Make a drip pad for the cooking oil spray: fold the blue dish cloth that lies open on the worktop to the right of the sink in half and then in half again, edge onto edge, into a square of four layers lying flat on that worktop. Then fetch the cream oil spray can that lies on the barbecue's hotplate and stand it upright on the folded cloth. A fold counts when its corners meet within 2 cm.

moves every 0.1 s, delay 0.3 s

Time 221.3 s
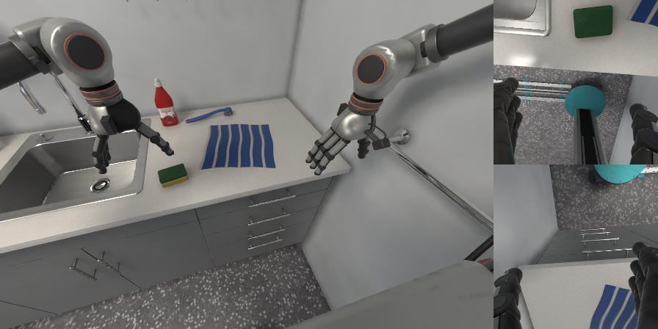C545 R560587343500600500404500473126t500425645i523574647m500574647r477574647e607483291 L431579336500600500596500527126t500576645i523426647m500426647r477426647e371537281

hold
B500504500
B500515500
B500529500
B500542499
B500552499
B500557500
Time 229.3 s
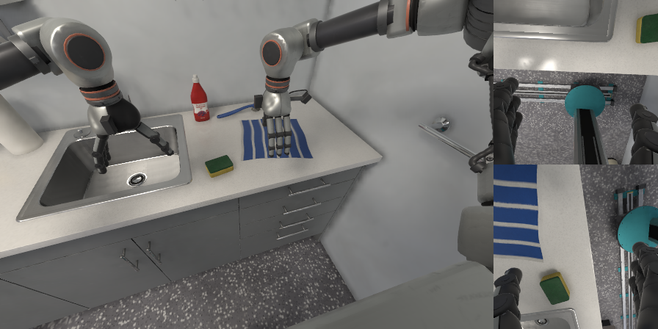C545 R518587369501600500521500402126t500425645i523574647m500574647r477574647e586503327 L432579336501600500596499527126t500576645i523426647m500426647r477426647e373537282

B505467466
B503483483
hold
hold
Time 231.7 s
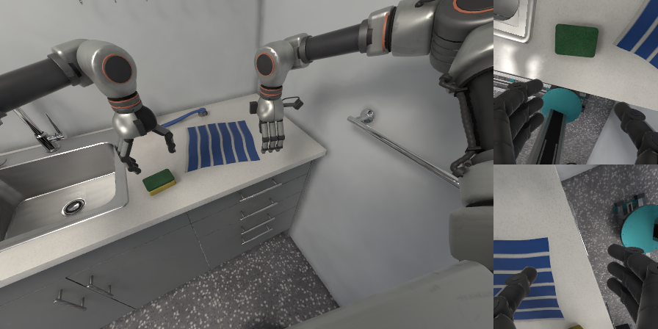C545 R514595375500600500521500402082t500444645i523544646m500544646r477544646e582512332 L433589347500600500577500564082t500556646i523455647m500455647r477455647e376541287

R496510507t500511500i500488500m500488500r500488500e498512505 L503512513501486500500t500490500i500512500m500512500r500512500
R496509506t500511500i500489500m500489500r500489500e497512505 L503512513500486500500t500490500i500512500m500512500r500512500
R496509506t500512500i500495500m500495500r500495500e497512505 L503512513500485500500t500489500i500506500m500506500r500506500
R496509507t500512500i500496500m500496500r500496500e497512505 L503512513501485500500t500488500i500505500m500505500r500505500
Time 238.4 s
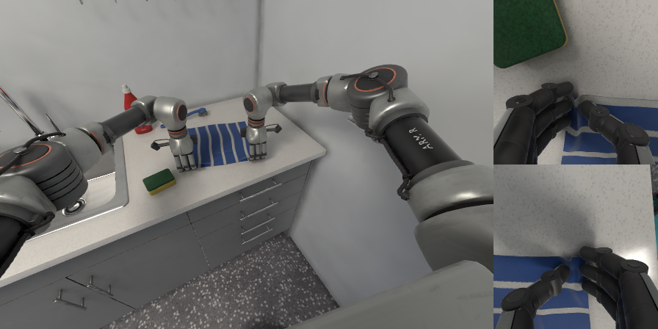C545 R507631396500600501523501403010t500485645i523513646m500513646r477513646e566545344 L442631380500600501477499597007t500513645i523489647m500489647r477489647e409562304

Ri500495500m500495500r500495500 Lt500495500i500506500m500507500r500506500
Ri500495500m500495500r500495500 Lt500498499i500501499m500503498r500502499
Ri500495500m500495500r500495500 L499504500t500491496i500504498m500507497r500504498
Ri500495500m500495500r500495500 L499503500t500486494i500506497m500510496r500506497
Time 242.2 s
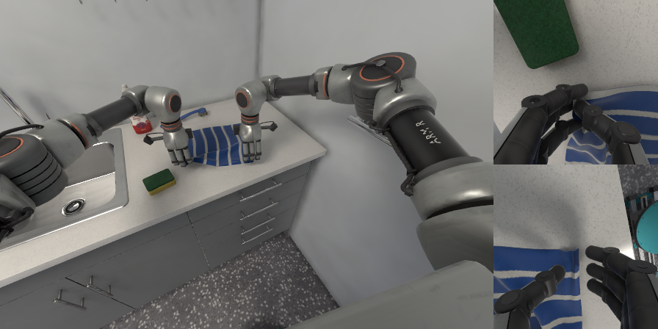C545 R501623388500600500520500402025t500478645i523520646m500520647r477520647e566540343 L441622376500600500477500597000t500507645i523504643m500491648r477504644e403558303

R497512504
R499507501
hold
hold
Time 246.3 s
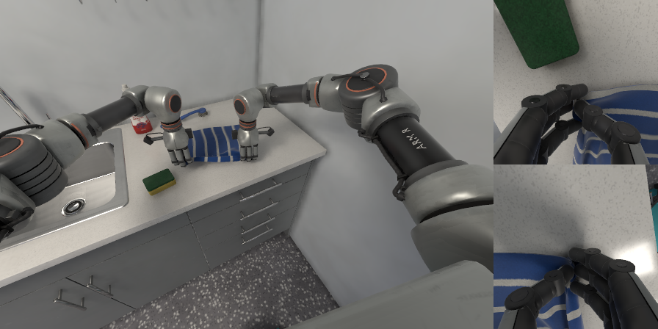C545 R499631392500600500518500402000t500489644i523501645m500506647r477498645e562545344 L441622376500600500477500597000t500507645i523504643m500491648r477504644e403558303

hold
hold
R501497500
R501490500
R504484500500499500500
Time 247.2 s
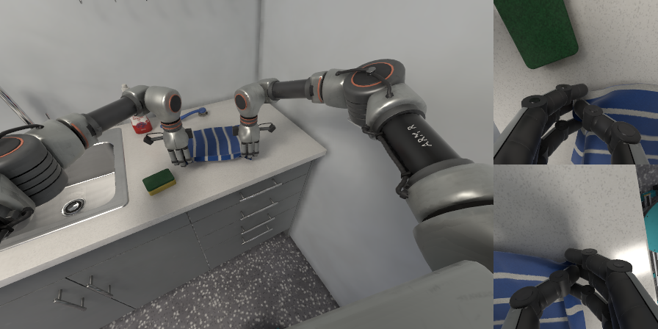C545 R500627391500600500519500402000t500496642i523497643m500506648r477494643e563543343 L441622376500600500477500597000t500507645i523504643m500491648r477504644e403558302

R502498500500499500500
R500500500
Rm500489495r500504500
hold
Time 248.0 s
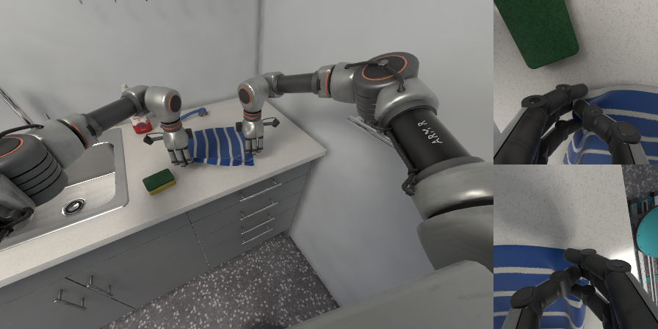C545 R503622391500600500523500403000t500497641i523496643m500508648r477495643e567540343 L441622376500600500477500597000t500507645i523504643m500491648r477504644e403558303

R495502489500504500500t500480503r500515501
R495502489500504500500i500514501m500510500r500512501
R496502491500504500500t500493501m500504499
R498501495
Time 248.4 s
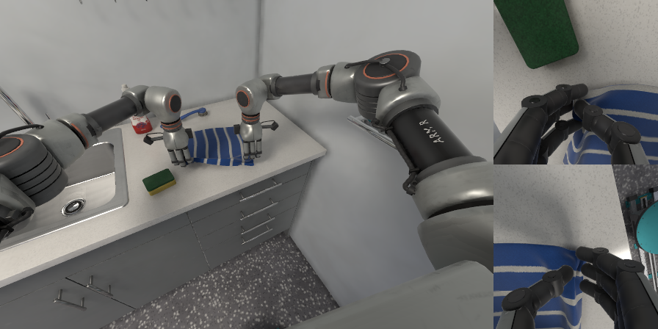C545 R502622387500600500519500402014t500485644i523512646m500517647r477514646e567539343 L441622376500600500477500597000t500507645i523504643m500491648r477504644e403558303

Ri500502500
hold
Rr500501500
R500501501
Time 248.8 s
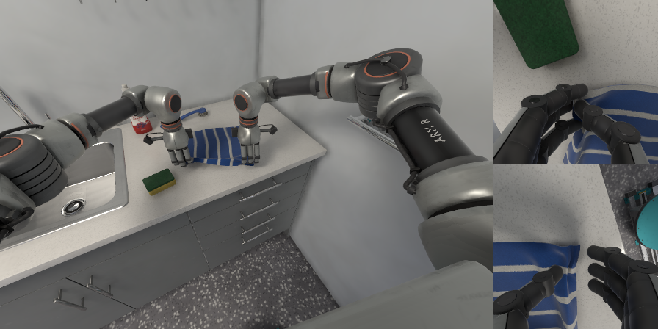C545 R500623384501600500515500401030t500475645i523523647m500523646r477522647e567538342 L441622376500600500477500597000t500507645i523504643m500491648r477504644e403558303

R500505504499504501500
R499510508499507501500
R500514509499507500500
R500515506499505500500
R500509503
hold
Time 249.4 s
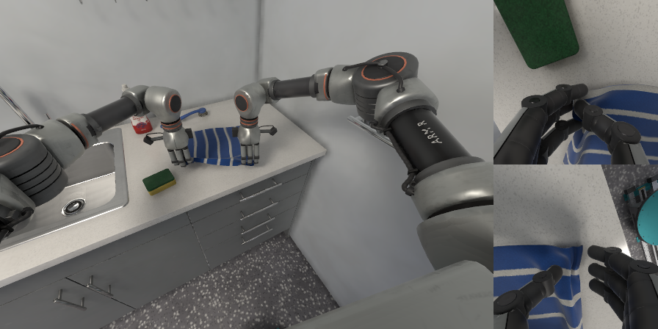C545 R500625386500600499509499400030t500475645i523523647m500523646r477523647e566540343 L441622376500600500477500597000t500507645i523504643m500491648r477504644e403558303

hold
hold
R500501500
R500502500
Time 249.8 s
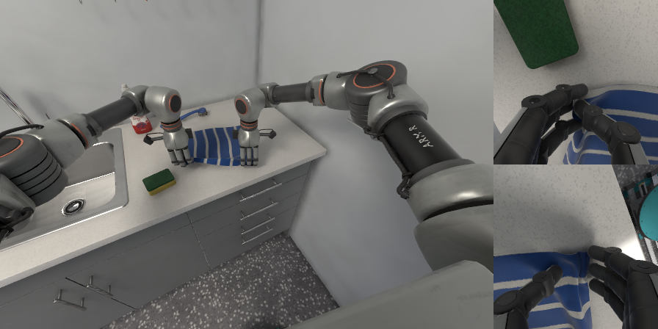C545 R500629388500600498505498400030t500475645i523523647m500523646r477523647e565544343 L441622376500600500477500597000t500507645i523504643m500491648r477504644e403558302

R500502500
R500502500
hold
R500502500
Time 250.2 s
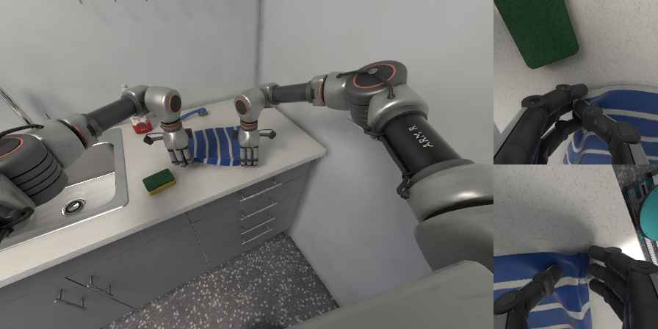C545 R500629388500600498505498400030t500475645i523523647m500523646r477523647e565544343 L441622376500600500477500597000t500507645i523504643m500491648r477504644e403558302

hold
R500502500
hold
R500502500
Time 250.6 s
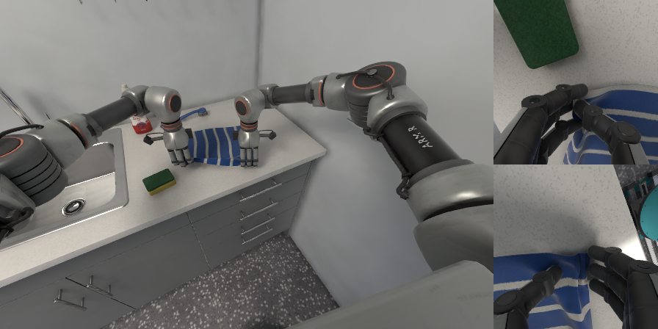C545 R500630388499600498505498400030t500475645i523523647m500523646r477523647e564544343 L441622376500600500477500597000t500507645i523504643m500491648r477504644e403558303

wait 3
R500502499
R500503499
R500503500
hold
hold
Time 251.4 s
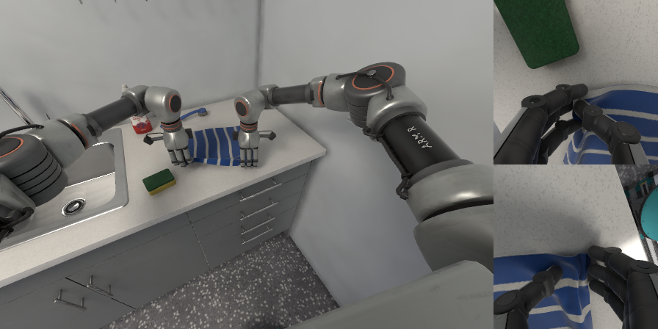C545 R500631388499600499505499400030t500475645i523523647m500523646r477523647e564544343 L441622376500600500477500597000t500507645i523504643m500491648r477504644e403558303

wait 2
R500503500t500504500i500495500m500495500r500495500
R500504502
R500504503t500504500i500495500m500495500r500495500
R500503502t500504500i500495500m500495500r500495500
R500504502t500504501i500495500m500495500r500495500
R500504503i500495500m500495500r500495500
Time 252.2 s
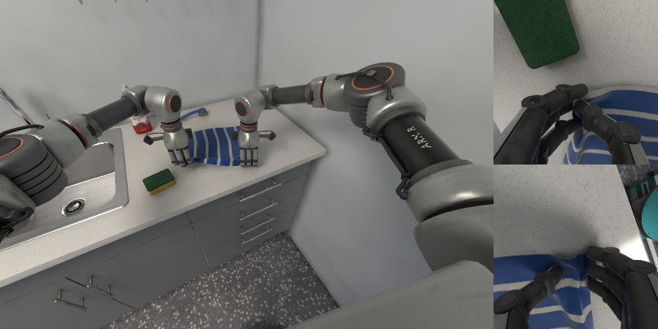C545 R500631388499600499505499400024t500478645i523520647m500520647r477520647e564545344 L441622376500600500477500597000t500507645i523504643m500491648r477504644e403558303

R500504503t500504501i500495500m500495500r500495500
R500504503t500504500i500495500m500495500r500494500
R500504503t500504500i500495500m500495500r500494500
R500504503t500504501i500495500m500495500r500494500
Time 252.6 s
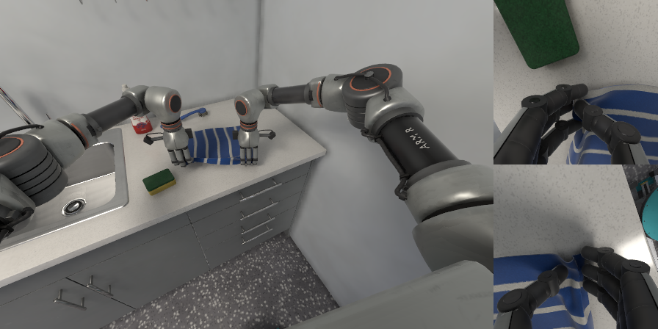C545 R500631390499600499505499400014t500482645i523514647m500514647r477514647e563545344 L441622376500600500477500597000t500507645i523504643m500491648r477504644e403558303

R500504503t500503501i500495500m500495500r500494500
R500505503t500504501i500495500m500495500r500494500
R500505502t500504501i500494500m500494500r500494500
R500504501t500505500i500494499
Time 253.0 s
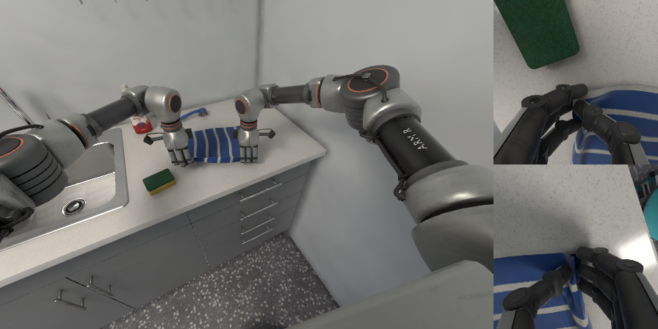C545 R500631391499600499505499400003t500487644i523509647m500508647r477508647e563546344 L441622376500600500477500597000t500507645i523504643m500491648r477504644e403558303

Rt500501500i500499500m500497499r500498499
Rt500506497i500498499m500494497r500496498
Rt500508497i500497499m500493497r500495498
Ri500497499
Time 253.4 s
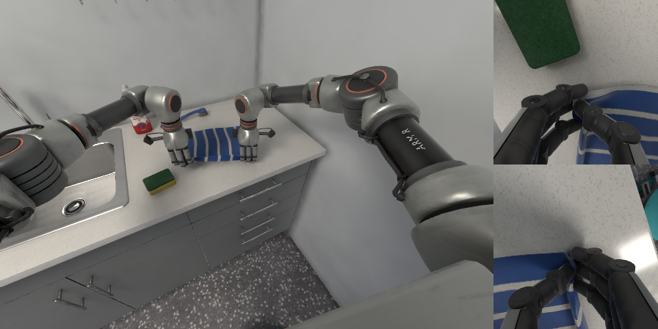C545 R500630392499600499505499400000t500490646i523504647m500507648r477503648e562546344 L441622376500600500477500597000t500507645i523504643m500491648r477504644e403558303

hold
hold
hold
R501496501t500509496i500499499m500491497r500498499
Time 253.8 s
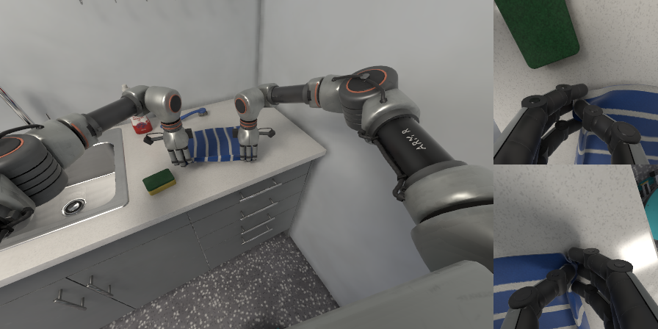C545 R500630392499600499505499400000t500491645i523501646m500508648r477500646e562546344 L441622376500600500477500597000t500507645i523504643m500491648r477504644e403558303

R501488500t500510496i500498499r500497499
R502485500500496500500m500490496
R504487499501493500500
R505489499501492500500t500509496
R505492499500492500500
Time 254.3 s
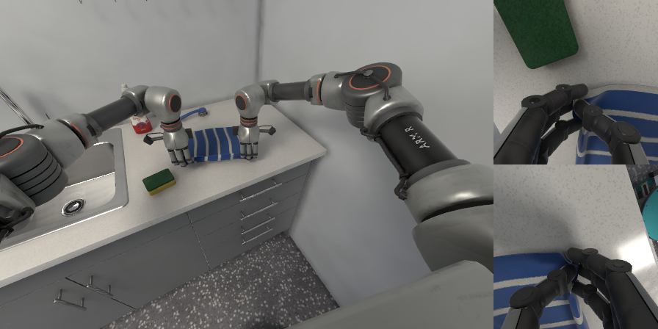C545 R500627391500600498506498400000t500492645i523498645m500509648r477498646e563544343 L441622376500600500477500597000t500507645i523504643m500491648r477504644e403558302

R504494500500492499500
R503496500500493499500
R502497500
R502499500500499500500
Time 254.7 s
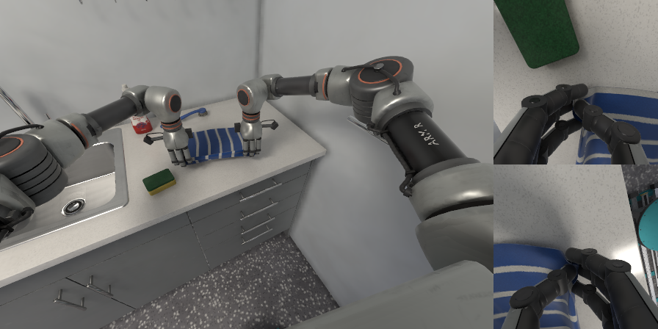C545 R502623391500600499518500402000t500492645i523498645m500509648r477497646e566542343 L441622376500600500477500597000t500507645i523504643m500491649r477503644e403558303

R501500500
hold
hold
R505497496500498500500 L506496491500498500500
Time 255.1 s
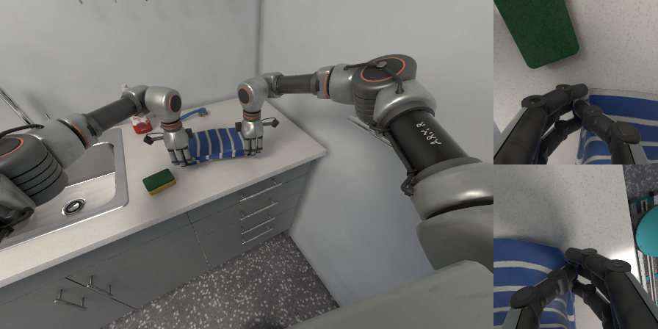C545 R503622391500600500523499403000t500492645i523498645m500509648r477497646e566541343 L441622376500600500477500597000t500507645i523504643m500491649r477503644e403558303

R511493490500496500500 L513492482500496500500
R515489487501496500500 L517490477500495500500
R517489485500495500500 L520489474500495500500
R517489485500494500500 L521488473500495500500
R516489484499495500500 L519488473499494500500
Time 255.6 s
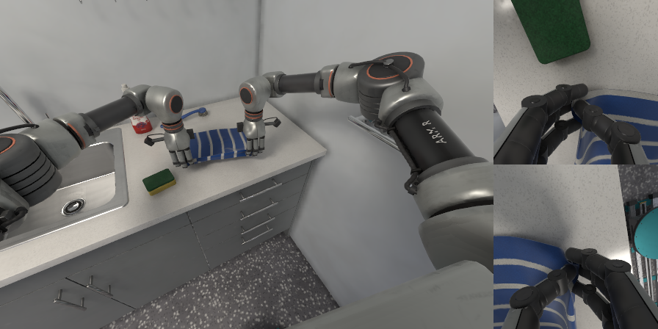C545 R505620389500600500526500403000t500492645i523498645m500509648r477497646e570539342 L444620372500600500474500597000t500507645i523504643m500491649r477503644e401557301

R515488483499495500500 L518488472499494500500
R514488482500495500500 L518488471499495500500
R513488481500496500500 L517488470499496500500
R513488480499496500500e519488491 L517488470499496500500
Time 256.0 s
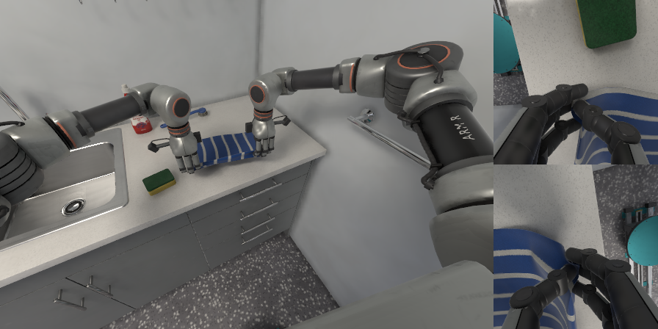C545 R512615382500600501533501406000t500492645i523498645m500509648r477497646e580534340 L452616361500600501466499594000t500507645i523504643m500491649r477503644e396554300

R512488480499495500500 L516487470499495500500
R511488481499495500500 L515487472499495500500
R506489490499496500500 L510489481499495500500
R500491503499496500500 L504491493499496499500
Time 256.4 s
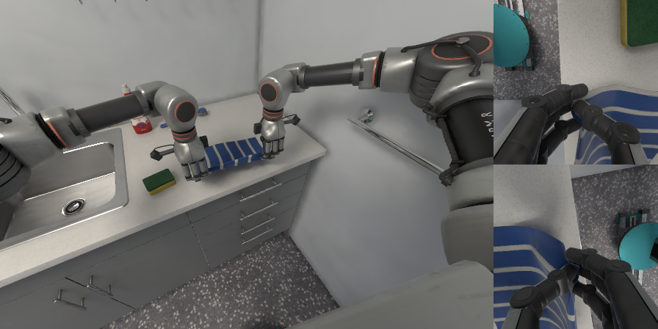C545 R518610374500600501540501408000t500492645i523498645m500509648r477497646e589530336 L460610348499600501460499592000t500507645i523504643m500491649r477503644e393551299

R492498517 L494498511499497499500
R485505528 L486505525
R483510532 L483510531500500500500
R484511531 L484511531
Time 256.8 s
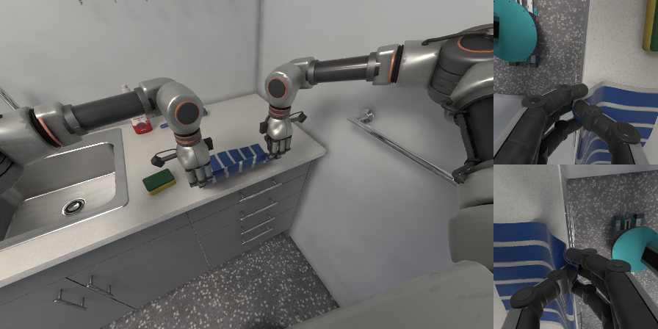C545 R521605370499600500546501411000t500492645i523498645m500509648r477497646e593527334 L464605340500600500453500589000t500507645i523504643m500491649r477503644e392548298

R485513529501500500500 L485513529
R487515527 L486514527
R489514523 L488513523
R491511518 L491511518
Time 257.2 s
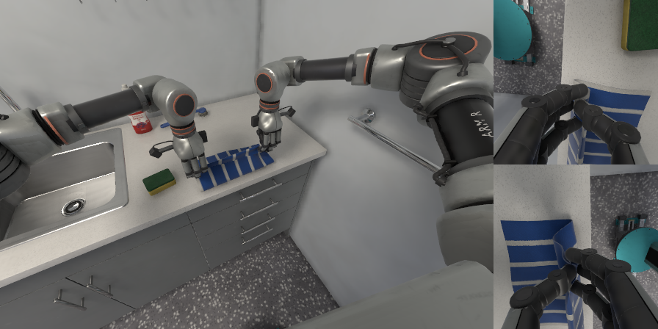C545 R514608382500600499547499412000t500492645i523498645m500509648r477497646e583531338 L458609352500600499453501588000t500507645i523504643m500491649r477503644e395550299

R495506510 L495506510
hold
hold
L500500500
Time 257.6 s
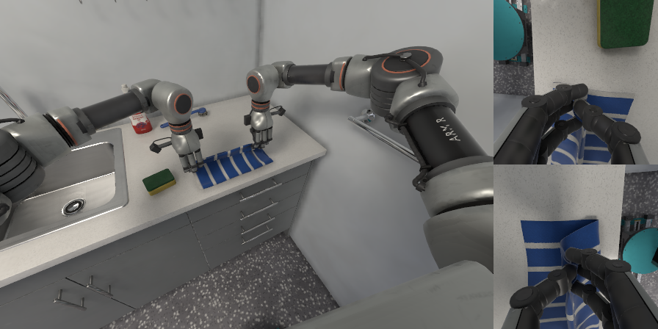C545 R509614392500600499547499412000t500492645i523498645m500509648r477497646e573538342 L453614362500600499453501588000t500507645i523504643m500491649r477503644e398553300

hold
hold
hold
hold
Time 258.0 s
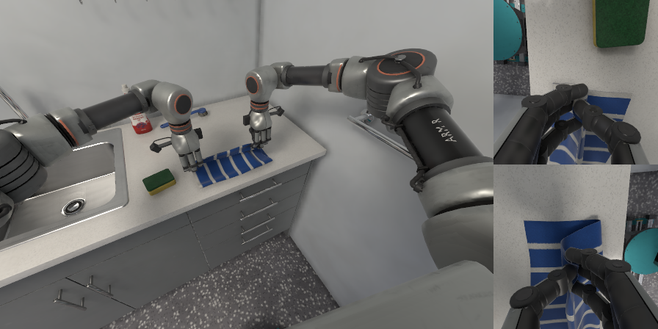C545 R509614393500600500547500412000t500492645i523498645m500509648r477497646e572538342 L453614363500600500453500588000t500507645i523504643m500491649r477503644e398553301

R505495492 L504495493500501500500
R510490485500501500500 L508491488
R514486480500502500500e522483493 L511488484500502500500
R516486476500503500500 L513487481500503500500
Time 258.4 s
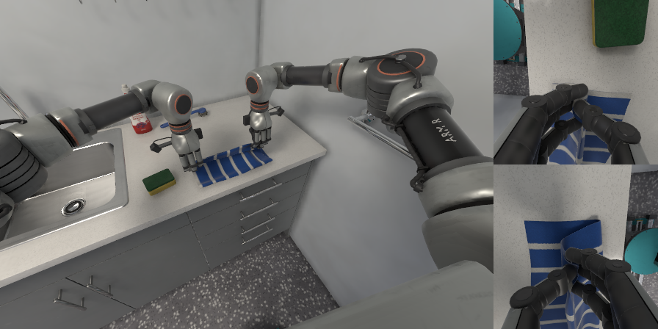C545 R509615393500600500547500412000t500492645i523498645m500509648r477497646e572538342 L453615363500600500453500588000t500507645i523504643m500491649r477503644e398553300

R517488474500503500500 L514489480500503500500
R518492473499502500500 L514492479499502500500
R519496473499502500500 L515496479499502500500
R519501474499502499500 L516500478499502500500
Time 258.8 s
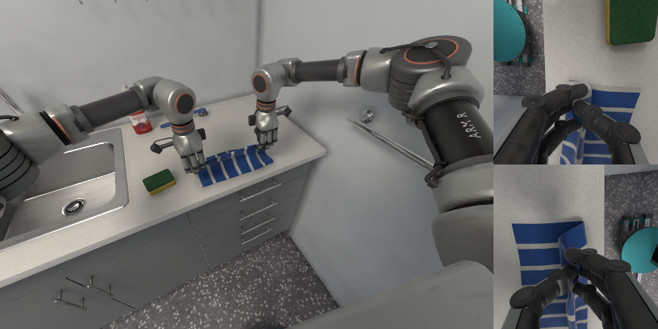C545 R514610385500600501545501411000t500492645i523498645m500509648r477497646e581532339 L457610356500600501456499590000t500507645i523504643m500491649r477503644e396551300

R519505473499502499500 L516503477499502500500
R518507474499502500500 L515505478500502500500
R514507479 L513505483
R511505485499501500500 L510504487
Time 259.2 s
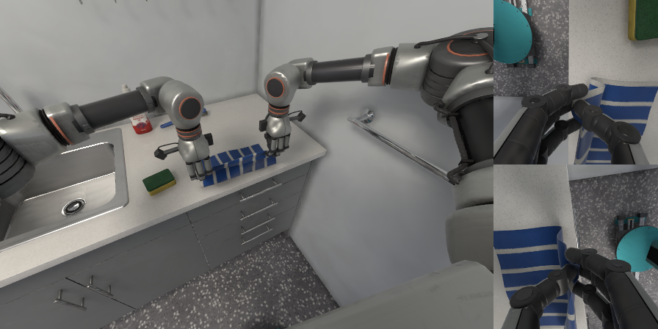C545 R522608373500600501542501409000t500492645i523498645m500509648r477497646e593529335 L464608347500600500459500591000t500507645i523504643m500491649r477503644e396550299

R506503493 L505503493
L501501498499501500500
hold
R500500500
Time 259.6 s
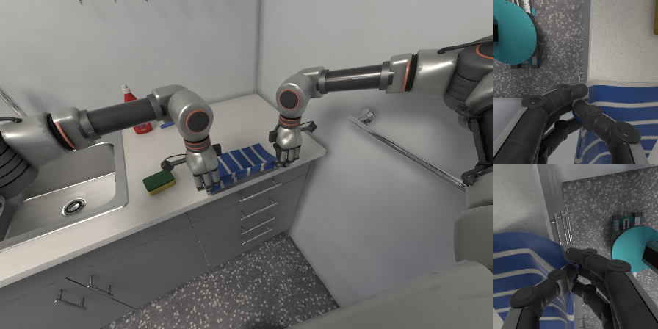C545 R528610364500600501540501408000t500492645i523498645m500509648r477497646e602529331 L469610339500600501460499592000t500507645i523504643m500491649r477503644e396551300

hold
R500500501 L500500501
R497500509e494497502 L496499509
R492500518 L492498518
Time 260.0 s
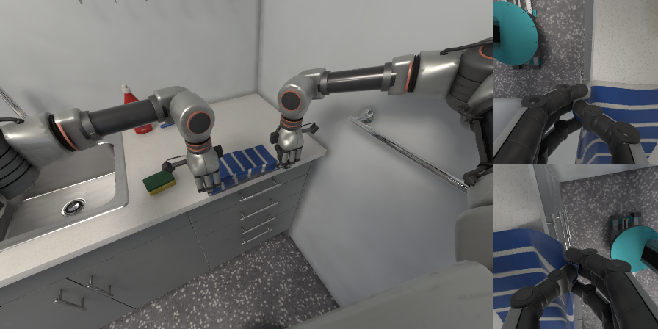C545 R529611363500600500540500408000t500492645i523498645m500509648r477497646e602529331 L470610338500600500461500592000t500507645i523504643m500491649r477503644e397551300

R489500523 L489498524
R488502526500501500500 L487499526
R488504527 L488501526
R489505526 L488504526
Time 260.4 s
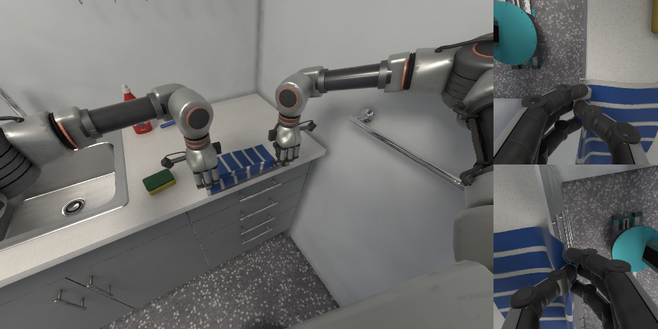C545 R528610366500600500540500408000t500492645i523498645m500509648r477497646e599529332 L469609341500600500461500592000t500507645i523504643m500491649r477503644e397551300

R489507525 L488508526
R490509524 L489511525
R491508521 L490511521
R493507515 L492508516
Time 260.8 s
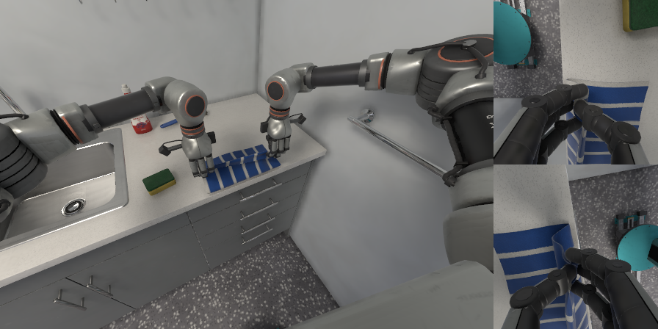C545 R522612378500600499539499408000t500492645i523498645m500509648r477497646e590532337 L463610354500600499461501592000t500507645i523504643m500491649r477503644e399551301

R497504508 L496504508
R500501502
hold
hold
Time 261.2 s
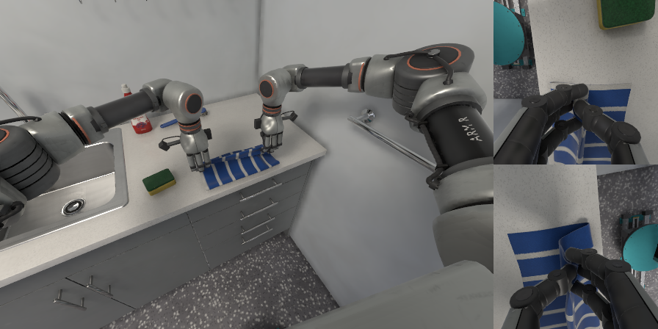C545 R518615387500600499539499408000t500492645i523498645m500509648r477497646e582536339 L459614362500600499461501592000t500507645i523504643m500491649r477503644e403553302

hold
hold
hold
R500505508 L500506507500499499500
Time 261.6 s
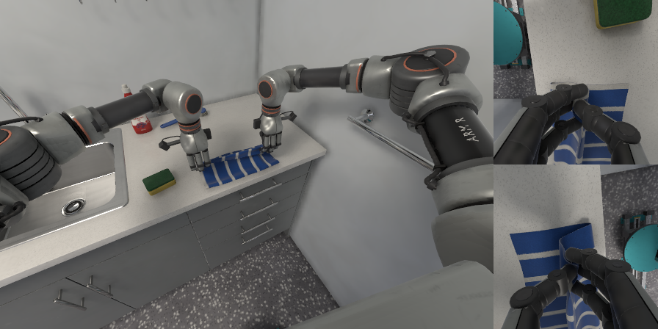C545 R518615388500600500539500408000t500492645i523498645m500509648r477497646e582536340 L459614363500600500461500592000t500507645i523504643m500491649r477503644e403554303

R500511516500499500500 L501512514500498499500
R500514521500498500500 L501516518500497500500
R500516522500497500500 L500518520
R499517520 L499520519501498500500
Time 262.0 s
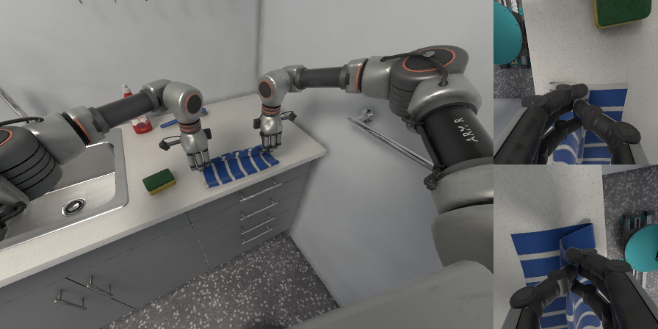C545 R518616390500600500539500408000t500492645i523498645m500509648r477497646e581537340 L459615365500600500461500592000t500507645i523504643m500491649r477503644e404554303

R498518517501499500500 L498520516
R497517513 L497518512
R497515509 L496515509
R498508505 L498510505
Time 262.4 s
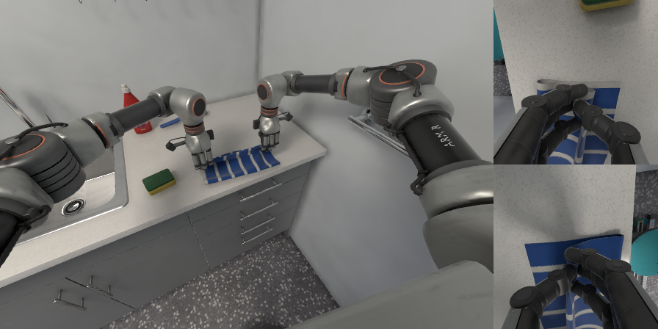C545 R517623398500600499542499409000t500492645i523498645m500509648r477497646e575543342 L459623372501600500458501591000t500507645i523504643m500491649r477503644e411558305

hold
hold
R500500500
L499500500
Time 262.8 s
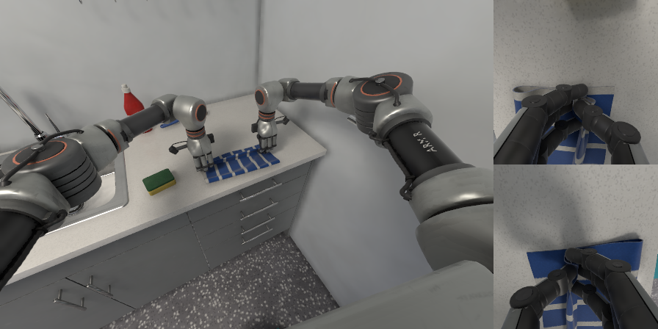C545 R516629402500600499542499409000t500492645i523498645m500509648r477497646e570549343 L458629376501600500458500591000t500507645i523504643m500491649r477503644e416562305

Rm500490496 Lt500488494
Rt500503497i500506501m500495497r500504500 Lt500495496i500494501m500508496r500495500
Rt500493499i500515502m500505498r500513500 Lt500507499i500485503m500497498r500485502
Rt500486500i500516501m500511498r500518501 Lt500515500i500479503m500489498r500484502
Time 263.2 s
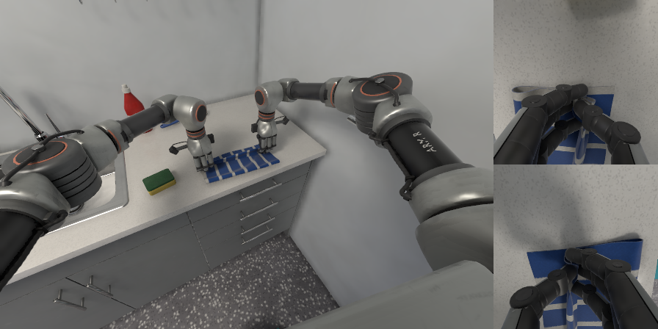C545 R516629403500600500542500409000t500492645i523498645m500509648r477497646e570549343 L458629377500600500458500591000t500507645i523504643m500491649r477503644e415562306

Rt500485501i500515501m500513499r500514500 Lt500516501i500485502m500488499r500484502
Rt500490501i500512501m500509500r500513501 Li500487501r500487501
Rt500495500 Lt500506500m500496500
Rr500506500 Lt500502500
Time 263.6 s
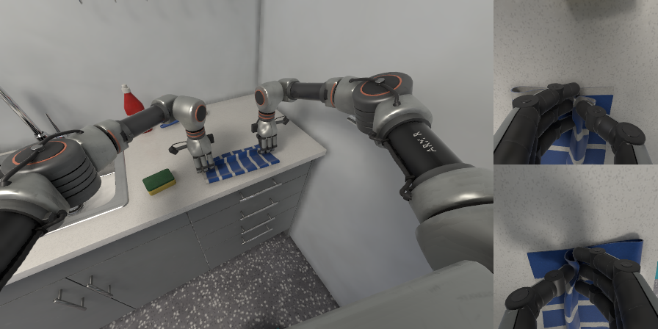C545 R516629403500600500542500409008t500487644i523509646m500512646r477508646e570549343 L458629377500600500457500590006t500512644i523492646m500488647r477492646e415562306

R500500500501500500500i500502500
R500500500504500501500 L500500500503500502500
R500499501507500503500 L500499500507499504500
R500499501510500505500e518489497 L500498499510499505500
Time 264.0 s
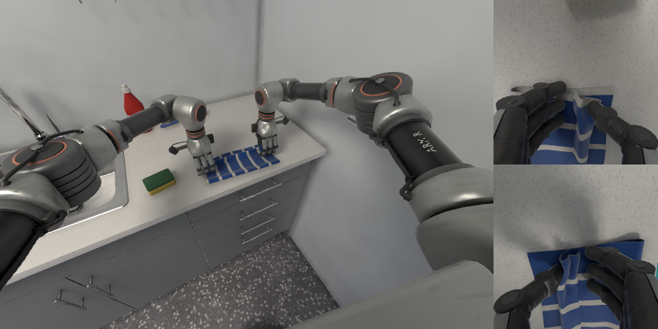C545 R516629403500600500542500409026t500478645i523520647m500521646r477519647e570549343 L458629377500600500457500590026t500523645i523480647m500479647r477480647e415562305

R499499501511499506500 L501499499512500505500
R498499504511499505500 L499500502510501505500
R496500507509500504500 L497499506508500504500
R494500512 L494500511
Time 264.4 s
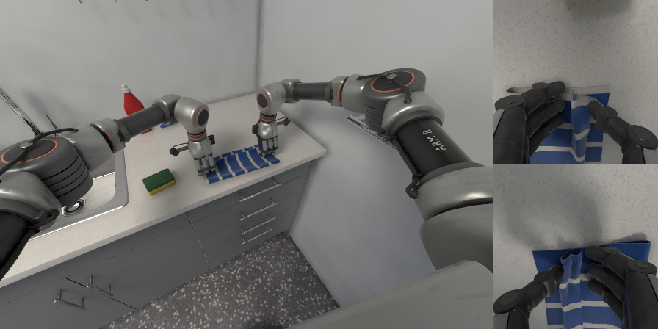C545 R516629403496599510542511410026t500477645i523521647m500521647r477521646e575546342 L458629377495599510457489590026t500523645i523479647m500479647r477479647e412560305

R493500515501500501500 L493500515501500501500
R493498515 L493498515
R494496513 L494495513
R494496512 L494496512
